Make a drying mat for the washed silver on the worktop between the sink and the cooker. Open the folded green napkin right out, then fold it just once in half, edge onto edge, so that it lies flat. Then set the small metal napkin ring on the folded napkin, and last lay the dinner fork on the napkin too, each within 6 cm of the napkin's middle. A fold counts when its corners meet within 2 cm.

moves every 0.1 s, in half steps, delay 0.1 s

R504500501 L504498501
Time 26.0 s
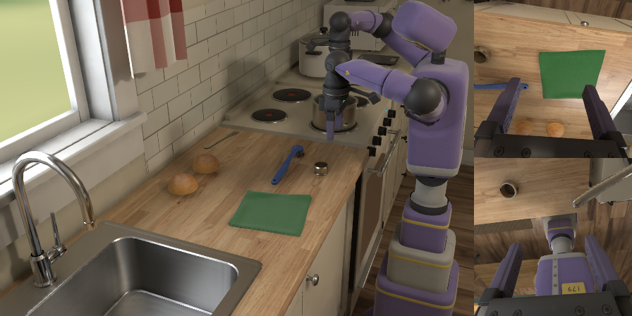C526 R578617631500600500544500590068e621581665 L560626549500600500456500410068e603590513

R504504501e492516500 L504504501
R504516501e483540504 L503516500e492524500
R501532501e478562507 L503532500e490542499
R501546501e476572508 L503544500e490552499
R504552501e479572508 L504550501e491554498
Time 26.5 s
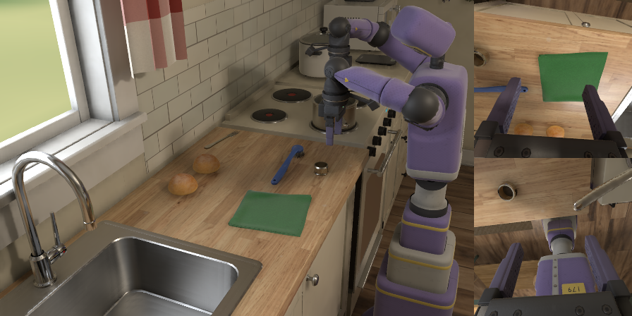C526 R577624631500600500544500590068e618592667 L560633549500600500455500410068e602598513

R504544501e483562504 L506544500e492548500
R504536501e486554501 L506536500e493542502
R506536500e487552499 L506534500e493542502
R504538501e487554499 L506538500e493546502
R504538501e484558499 L503540500e493548502
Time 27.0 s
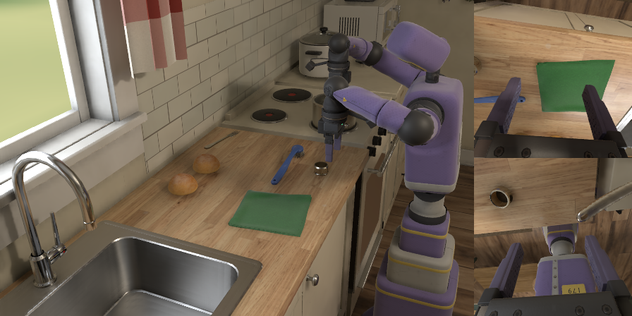C526 R577636631500600500544500590068e614608669 L560644549500600500455500410068e601611512

R503532500e484554497 L503532500e493542502
R504518501e487540494 L506516500e494528503
R506504500e491522495
hold
hold
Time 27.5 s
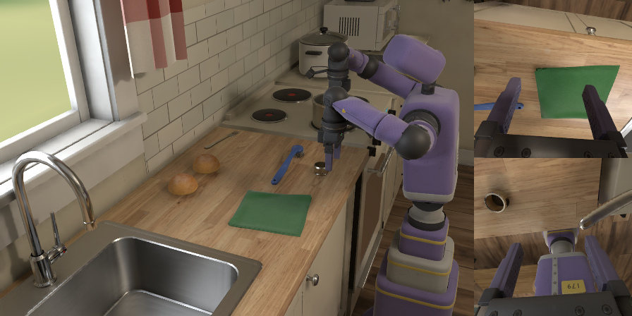C526 R578640631500600500544500590068e612616668 L560649549500600500456500410068e601617512

hold
hold
L503500500
L500504500506504500500
L492512500515510498500
L482522502525516496500
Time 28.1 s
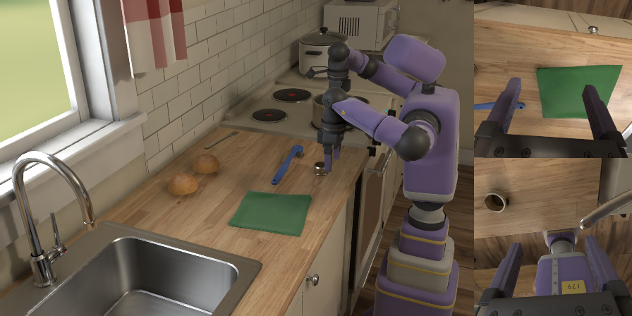C526 R578640631500600500544500590068e612616668 L559650549501600506452506412068e600620512

L474532508532524494500
L467542519538534497500e469560502
L461550532543542501500e457568509
L454556548543550503500e443574524
L451558566541556508500e434570540
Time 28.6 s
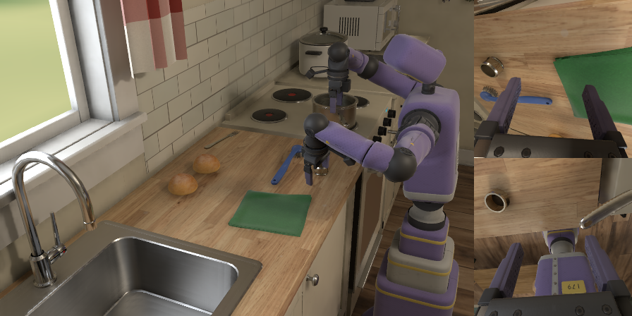C526 R578640631500600500544500590068e612617668 L548662556512591539427535442068e591636514

L451554585536562514500e432552554
L451544596528566523500e426532570
L455532597521566527500e429512579
L462520593514564532500e439496580
L466510582506560535500e446482581
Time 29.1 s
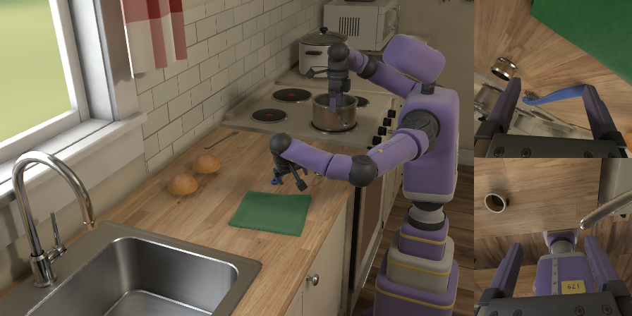C526 R577640631500600500544500590068e612616668 L534674580525583549404526505068e573643532

L468500568500554535500e460476574
R504498501 L472490552496544534500e468470565
L476486538494534527500e480470555
L483486525495524520500e484474545
L492490515496514513500
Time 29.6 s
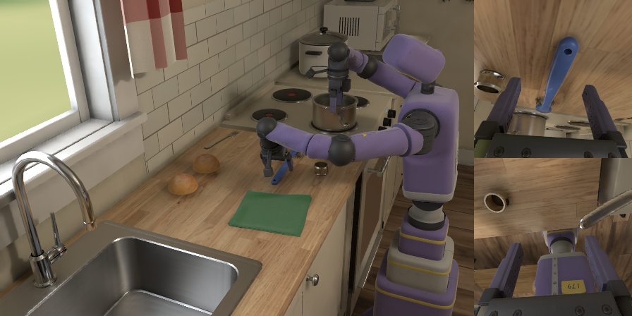C526 R578640631500600500544500590068e612616668 L526672593520590538409502542068e566635547

hold
L504498501500500503500
hold
hold
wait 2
L506498500
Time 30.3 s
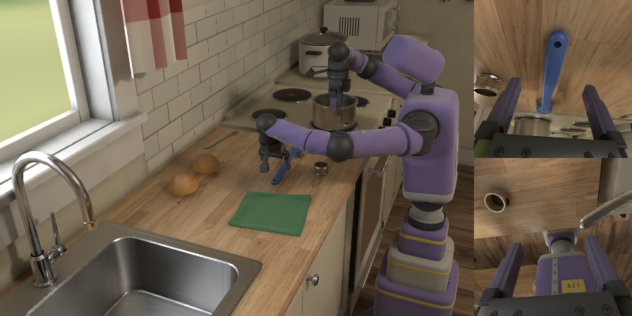C526 R577640631500600500544500590068e612617668 L526672594518591537410500544068e566635547

L510498501
hold
hold
R503502497 L506500500500500500481
R495508482500500503500e494492486 L506514500
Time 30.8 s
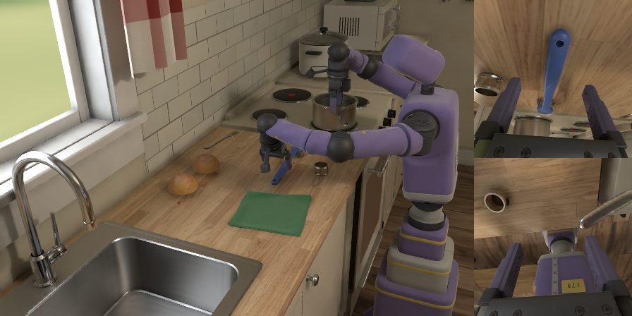C526 R577640631500600500544500590068e612617668 L526672594518591537410500544068e566635546

R485516465502500504500e490486475 L504530498500502500474
R478528450503500506500e487480461 L504536498
R470540438503500508500e483482450 L506534500500500500497
R468550434502500510500e476500446 L504528501
R470560435502500510500 L504520501499500501460
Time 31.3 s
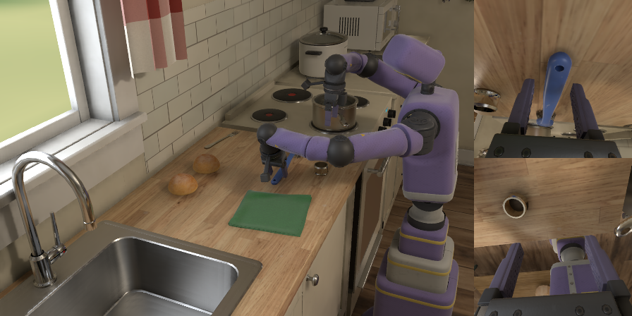C526 R570650616495600503544499590068e608613657 L526681594519591537411500545040e566638546

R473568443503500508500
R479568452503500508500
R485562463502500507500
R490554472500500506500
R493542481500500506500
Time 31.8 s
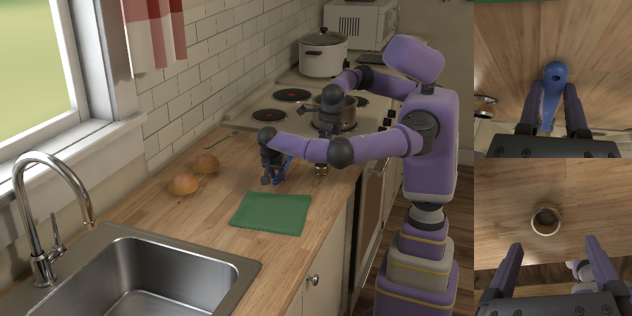C526 R563667604489599506544499590068e602621646 L526682594518591536411500545024e566639546

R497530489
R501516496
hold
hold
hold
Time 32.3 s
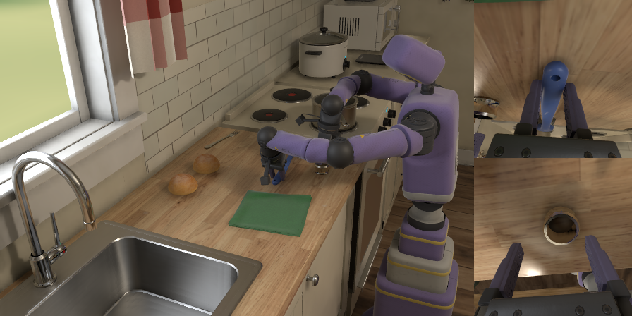C526 R563672602488599506544500590068e601623645 L526682594518591536411500545024e566639546

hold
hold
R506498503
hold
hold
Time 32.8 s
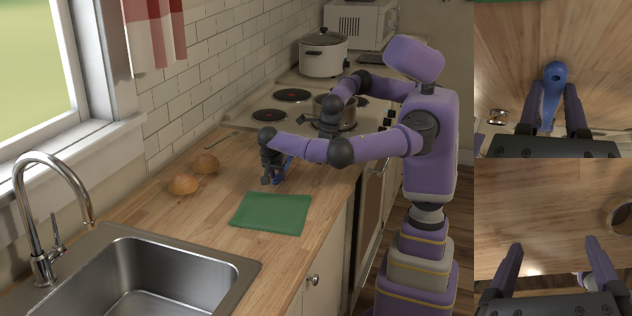C526 R563671602488599506544500590068e601623645 L526682594518591536411500545024e566639546

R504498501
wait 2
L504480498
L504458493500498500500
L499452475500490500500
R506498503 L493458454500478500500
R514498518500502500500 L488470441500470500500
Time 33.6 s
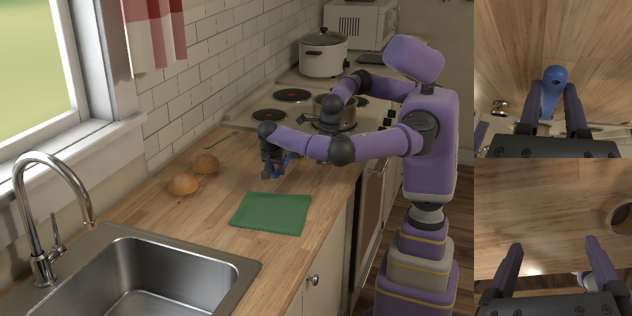C526 R563671602488599506544500590068e601623645 L525674590516592537408500539024e567636542

R520500537500504500500 L487482440500466500500
R529500561500506500500 L487488440500466500500
R537500576500508500500 L487492437500464500500
R535514575 L488494433500464500500
R530530562 L491496430500464500500
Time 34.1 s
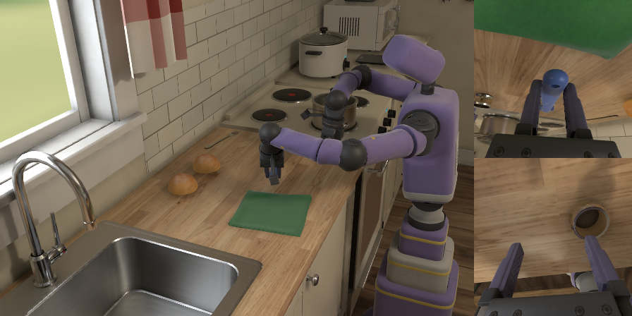C526 R568672614488599506548500588068e605622658 L521671574504591540401500510024e571635534

R519538536 L492496428500464500500
R508536512 L494496430500466500500
R504530501 L495496428500464500500
R504520501500500500460 L496498427499464501500
R504510501500500500460 L498498428499464501500
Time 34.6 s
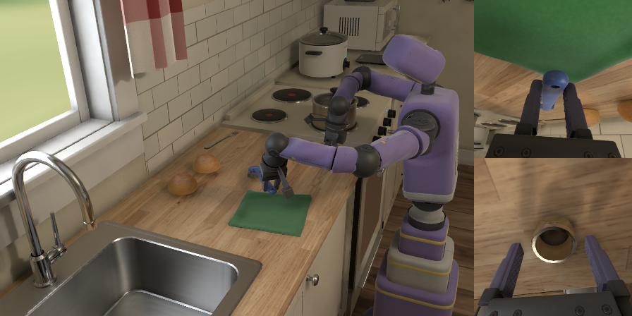C526 R572681622488599507549500587068e608627666 L517670551489591539404500472024e579636524

R504502501500500500460 L499498429499464499500
R503500503500500500460 L501498431500464500500
R503500503500500500490 L502500432499466501500
R503500500500500500490 L504500433499466501500
R503500500500500500490 L505502435500464500500
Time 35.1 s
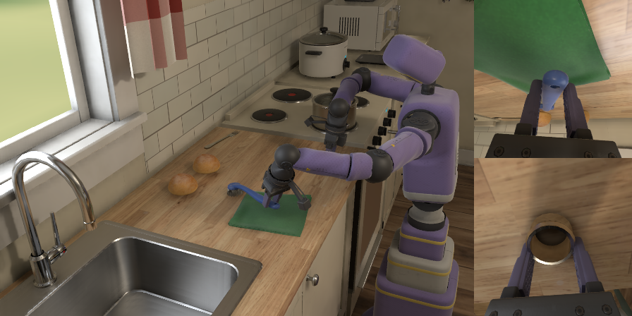C526 R572682622488599507549500587040e608627666 L516670531476591533419500442024e584636519

L506506433499464499500
L509508433499464499500
L511512431499464501500
L512516430499466501500
L511524443499474499500
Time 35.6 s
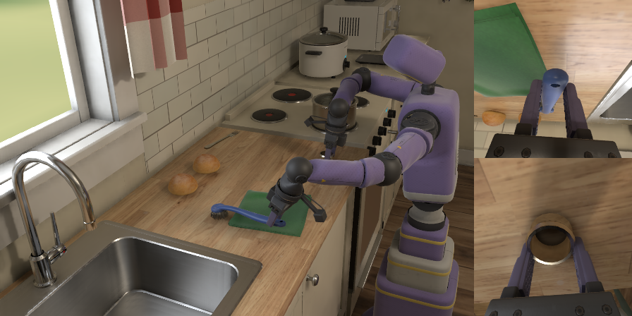C526 R572682622488599507549500587040e608627666 L517673512466591523444500417024e588637515

L511530461499482499500
L509530478499490501500
L508526488499494501500
L507518493
L507510495500498500500
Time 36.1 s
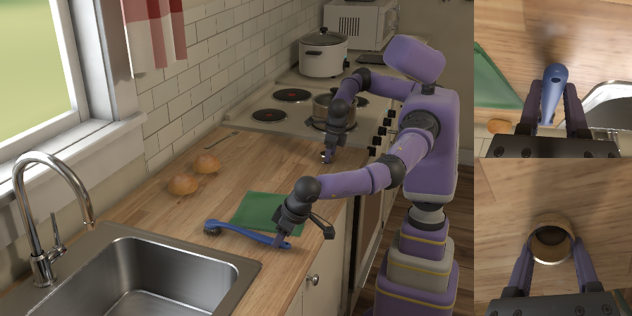C526 R572682622488599507549500587040e608627666 L518681503463591518455500411024e589638515

L506504500
L504500501500500500519
hold
hold
hold
